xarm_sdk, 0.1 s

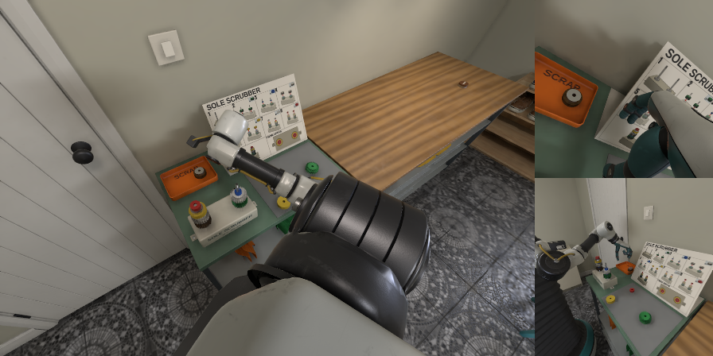R 449 -440 184, 1 0 -100, 84 -54 1, 67, tips 15 6 125, 23 87 126, 6 88 126, -10 40 66, -21 39 60. Base. Head -57 52. Camera 32 -68 750, 33 -51 -79, -84 -54 0
arm.set_servo_cartesian([449.0, -439.8, 184.2, 179.6, -0.1, 57.4])
arm.set_gripper_position(592)
arm.move_thumb(15.1, 5.7, 124.6)
arm.move_index(23.5, 87.3, 125.5)
arm.move_middle(6.2, 87.8, 125.5)
arm.move_ring(-9.8, 39.8, 65.8)
arm.move_little(-21.1, 38.8, 59.7)
base.move(0.0, 0.0, 0.0)
head.move(-57.2, 52.2)

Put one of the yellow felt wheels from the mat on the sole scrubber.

arm.set_servo_cartesian([395.1, -449.7, 187.7, 179.7, -0.1, 49.9])
arm.set_gripper_position(596)
arm.move_thumb(15.2, 5.7, 124.6)
arm.move_middle(6.1, 88.4, 125.5)
arm.move_ring(-9.9, 39.8, 65.6)
arm.move_little(-20.8, 38.7, 59.8)
base.move(-0.1, 0.0, 0.0)
head.move(-57.0, 52.2)
